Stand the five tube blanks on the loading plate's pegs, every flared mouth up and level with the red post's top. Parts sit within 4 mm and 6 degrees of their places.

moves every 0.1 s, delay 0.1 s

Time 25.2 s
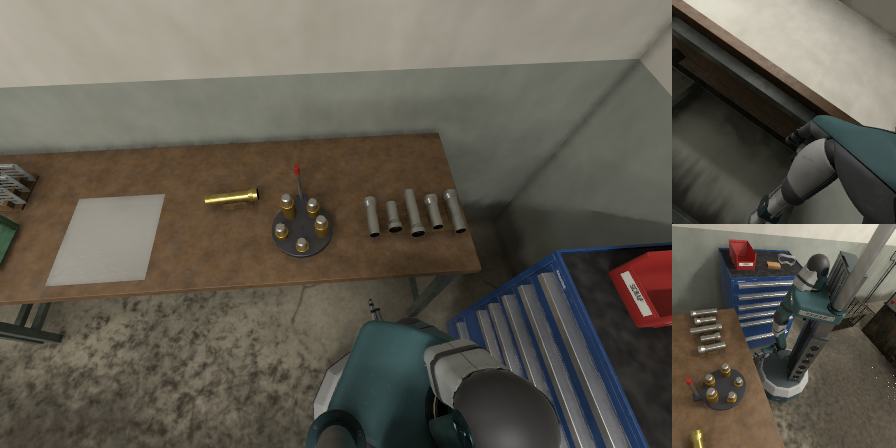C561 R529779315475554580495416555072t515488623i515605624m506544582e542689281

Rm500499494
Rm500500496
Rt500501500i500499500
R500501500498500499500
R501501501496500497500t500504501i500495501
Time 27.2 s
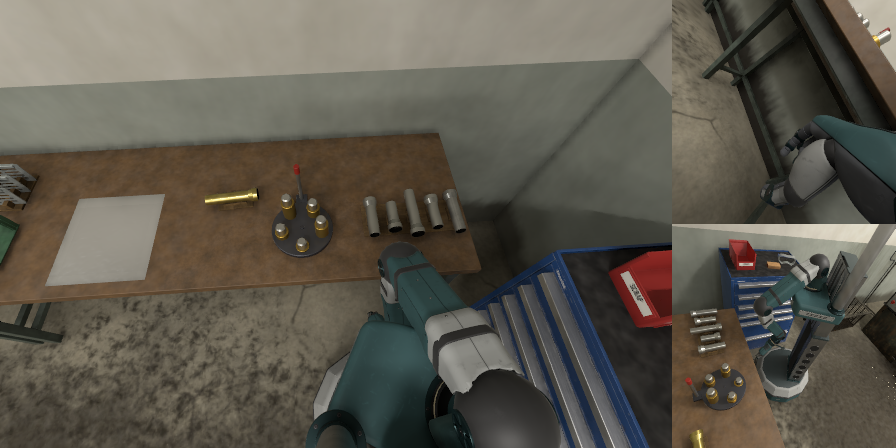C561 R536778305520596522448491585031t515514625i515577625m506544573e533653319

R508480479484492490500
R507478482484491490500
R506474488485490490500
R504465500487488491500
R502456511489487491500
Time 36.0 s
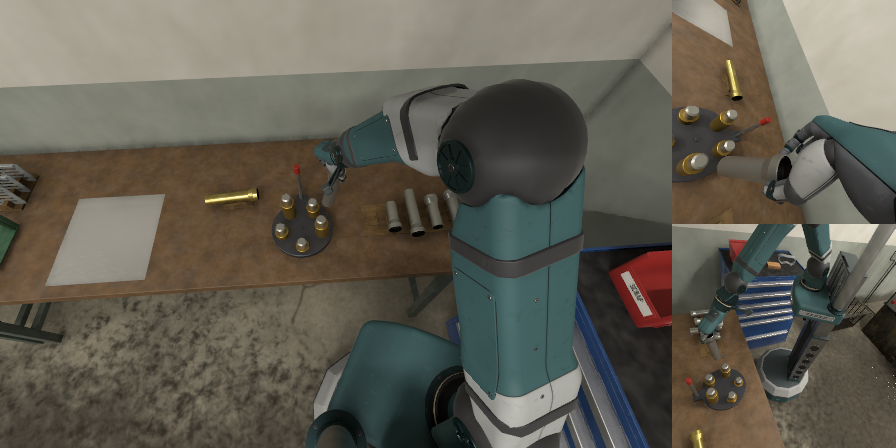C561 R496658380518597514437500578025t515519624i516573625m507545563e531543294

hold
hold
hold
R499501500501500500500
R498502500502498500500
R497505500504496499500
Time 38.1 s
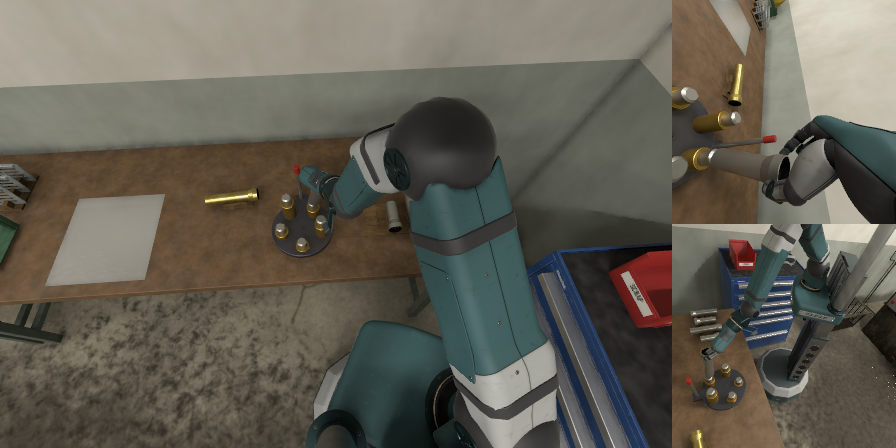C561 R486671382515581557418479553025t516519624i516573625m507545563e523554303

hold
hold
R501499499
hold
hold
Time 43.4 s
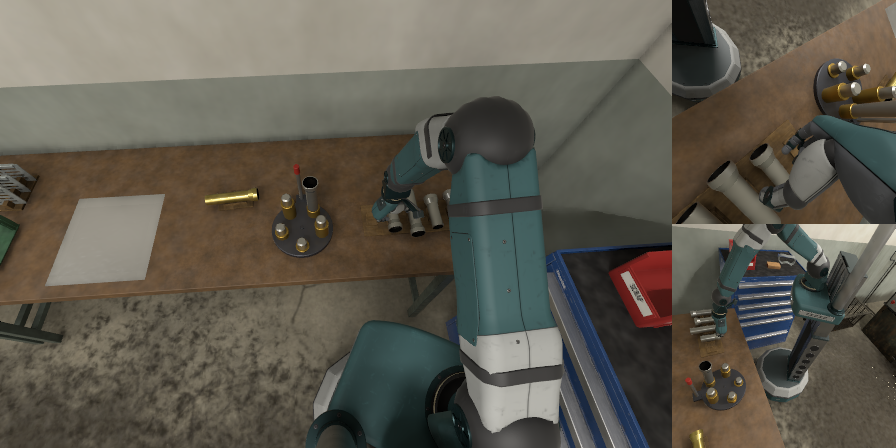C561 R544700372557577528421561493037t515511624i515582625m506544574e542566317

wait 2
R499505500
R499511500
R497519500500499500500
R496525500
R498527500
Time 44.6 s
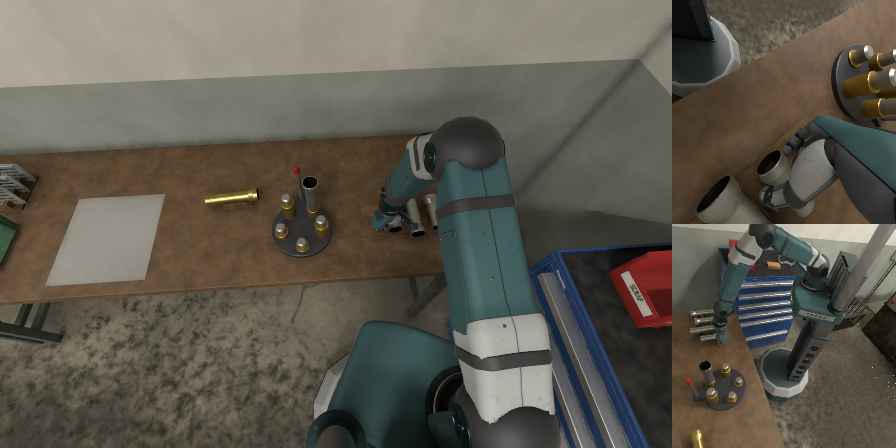C561 R545717373557577527421561493032t515514624i515579625m506544574e541579325

Rt500504500i501500500
R501501500t500504500
Ri500501500
Rt500504500
Rt500501500i500498500
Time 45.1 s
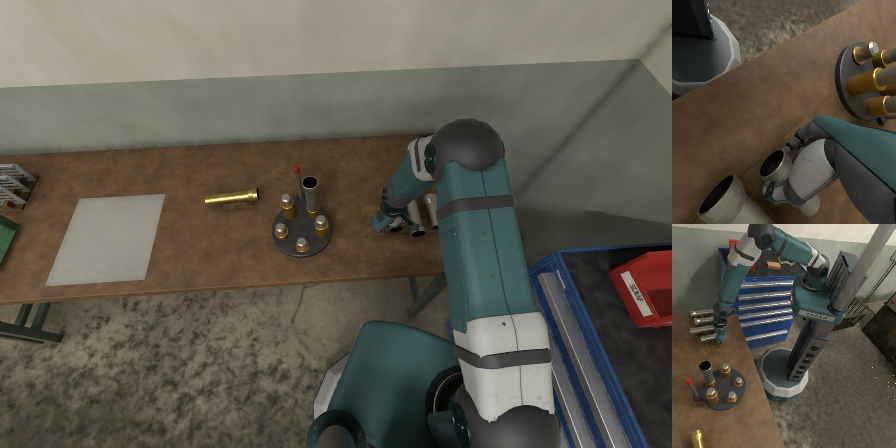C561 R546718373557577527421561493028t515518624i515579625m506544574e542580325

Rt500506499i501493499m500500498
Rt500510498i501488499m500500497
Rt501511498i501488499
R499499499t501512498i501488499m500500497
R498497500t501513498i501488498m500500497
R496494501m500500497
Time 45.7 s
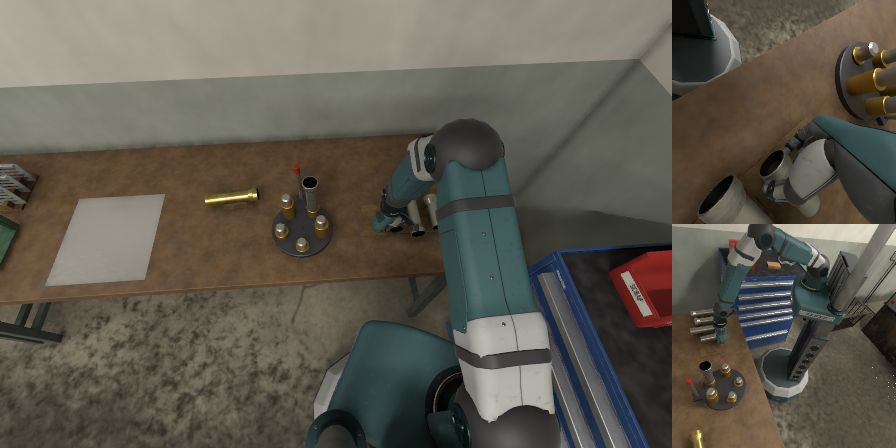C561 R545718373557577527421561493025t515520624i515576625m507544571e542580325

R491487503500498500500m500500497
R485480507500497500500
R480473515500496500500i501487498m500500497
R478470521501496500500
R480466523502499501500m500500497
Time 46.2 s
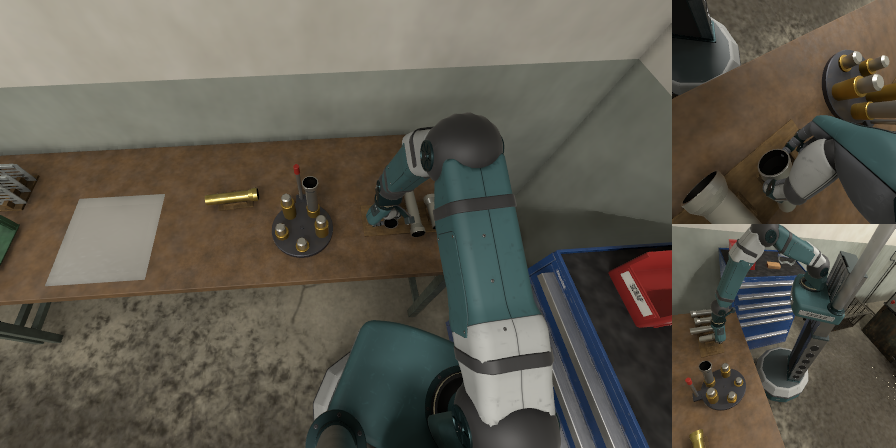C561 R538708377556577530421561489024t516521624i515576625m507544566e538574322

R485464521503503502500
R488460517506506503500
R488458511508508504500t500511498m500501498
R485459506509510505500
R481462502509510506500
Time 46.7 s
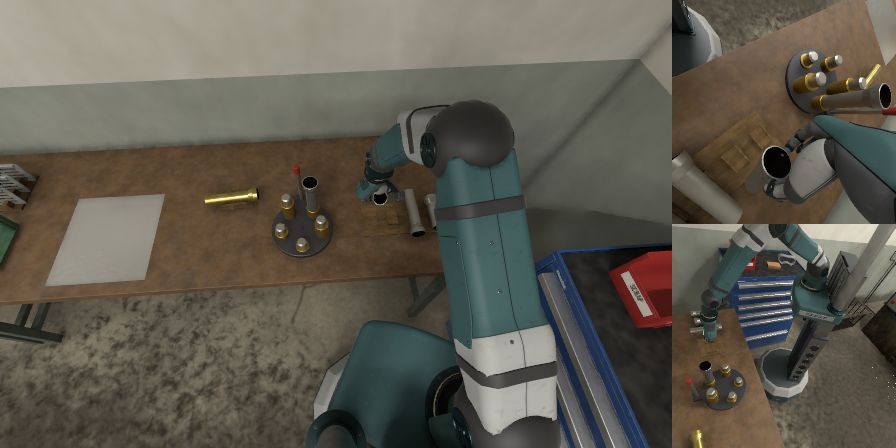C561 R530689386555577532418557502024t516521624i515576625m507544563e536562314

R477466500509510507500
R475469500509509508500
R473470499509509509500
R473470499509508509500
R473470499509508510500
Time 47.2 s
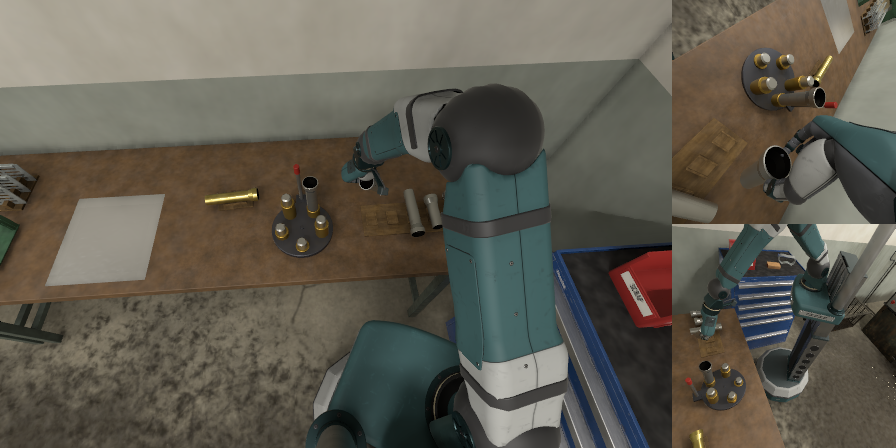C561 R517672386550579536413543525024t516521624i515576625m507545563e533551304

R473470499509508511500
R472468500508508512500
R472466501508508513500
R472467501508508513500
R472470500507507513500
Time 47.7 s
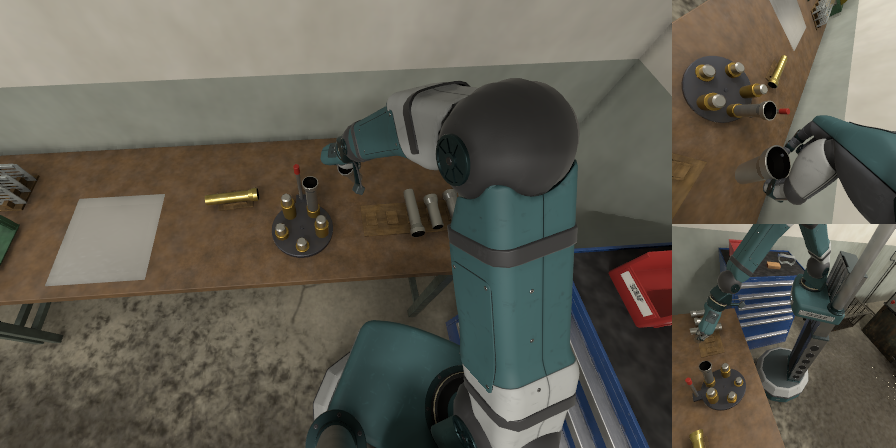C561 R503655386538582541412519543024t516521624i515575625m507545563e532543294

R477475499505506511500
R482480499504504509500
R488487499503503506500
R493492499502501504500
R497496499
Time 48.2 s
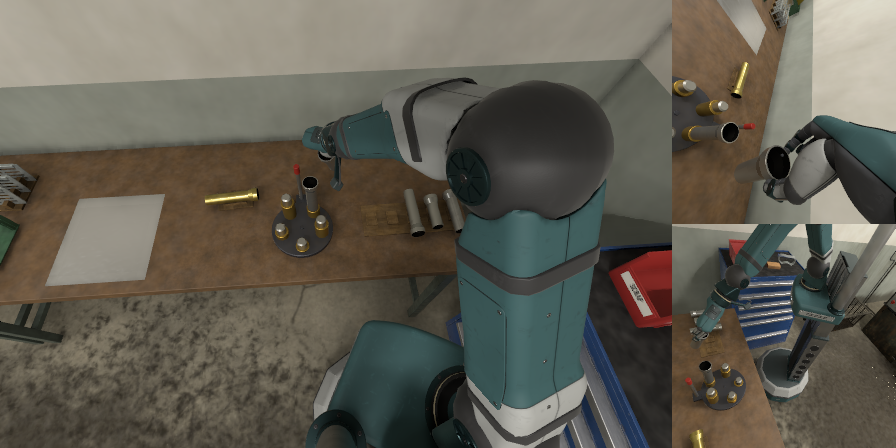C561 R492645386528585545414501551024t516521624i515575625m507545563e531540289

hold
R500499500500500500500
hold
hold
R498500499500501501500
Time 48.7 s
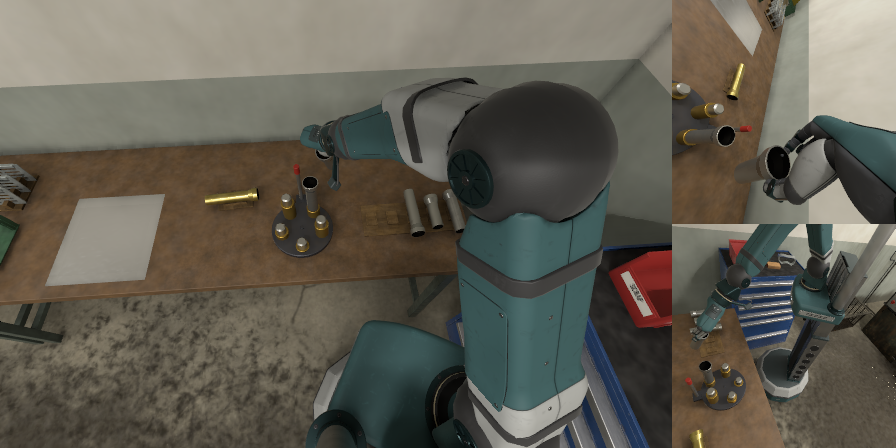C561 R492644386527585545414500551024t516521624i515575625m507545563e531540289

R496501499499502503500
R493502498498504505500
R490503497498505507500
R485504496497507509500
R481506496495508511500
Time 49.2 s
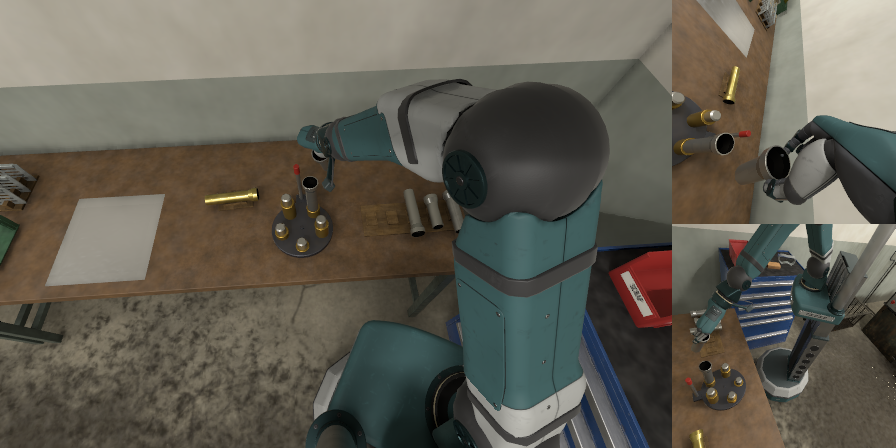C561 R488646385523588541418495557024t516521624i515575625m507545563e530541290

R479506497495509513500
R478506496495510513500
R478507495494510514500
R478508495494510514500
R478512495495509513500
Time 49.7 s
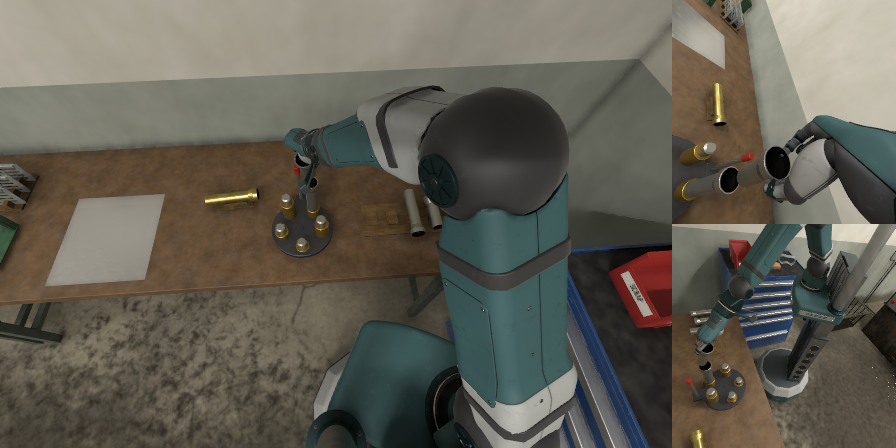C561 R477650383508595529432484571024t515521624i515575625m507545563e525544292

R479517495495508512500
R481523495495506510500
R483529495496504507500
R487531496498502505500
R491529498
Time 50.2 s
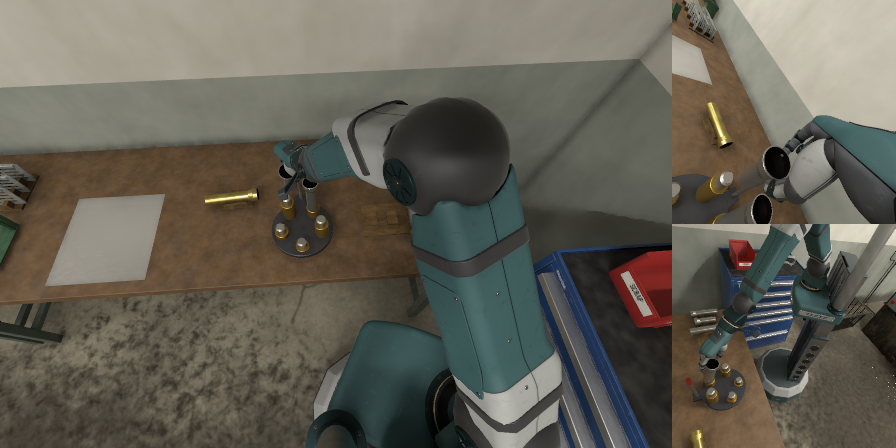C561 R466662380494598521444480580024t515521624i515575625m507545563e519552298

R495523498
R498516498
R499508498
hold
hold
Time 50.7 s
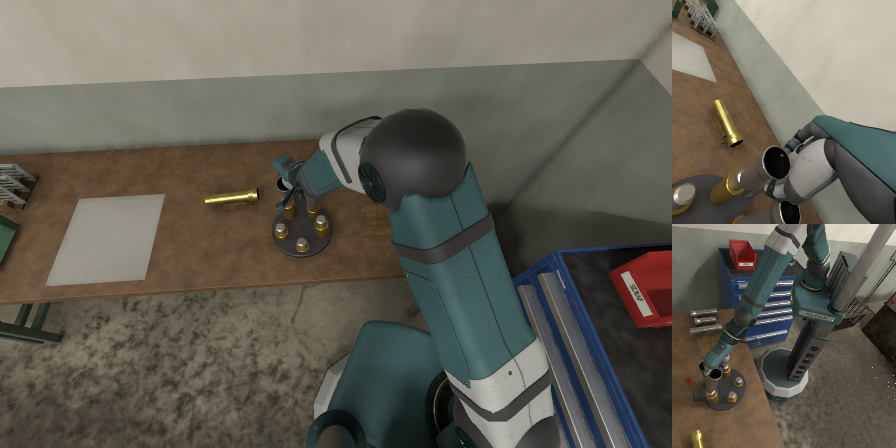C561 R464671380492598520444479580024t515521624i515575625m507545563e516556301

hold
hold
hold
hold
hold
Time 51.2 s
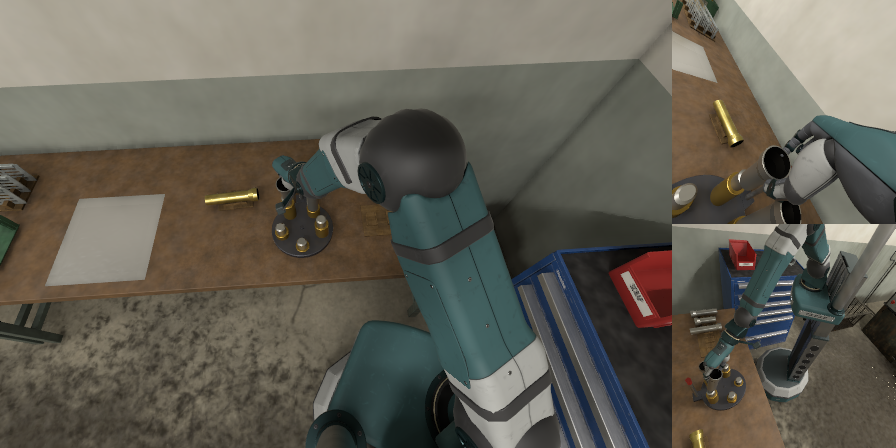C561 R464671380492598521444479580024t515521624i515575625m507545563e516556301

R500501500
R499503500
R498505499
R497506499
R497505501500500500500
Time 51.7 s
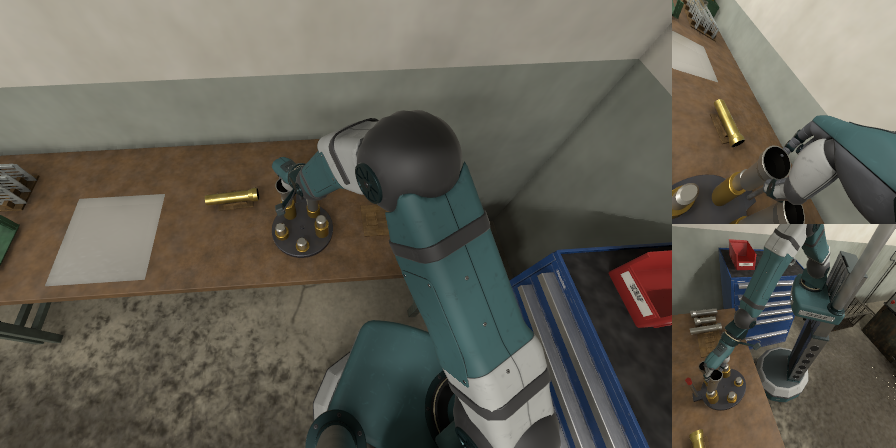C561 R463673379492598520444479580024t515521624i515575625m507545563e515558302

R497503503
R497503504
R498503505498500499500
R497504509494500496500
R497505513491500493500
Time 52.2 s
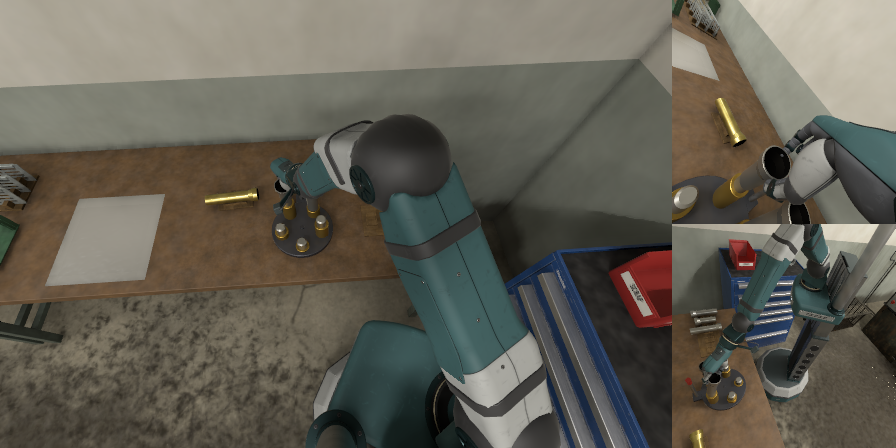C561 R462675382495598516443483581024t515521624i515575625m507545563e514561304

R496507514489500492500
R497509513489500493500
R498510508493500495500
R499510504496499497500
R499507501
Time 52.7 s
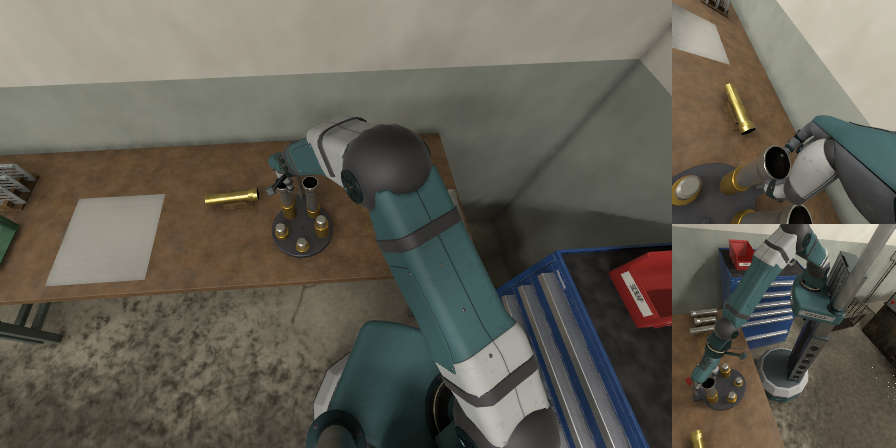C561 R461680387506600501442502581024t515521624i515575625m507545563e512568309

R500504500
R500501500
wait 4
Rt501506499i501494499
R500498500t500499500i500499500
R500492500t500498500i500502500
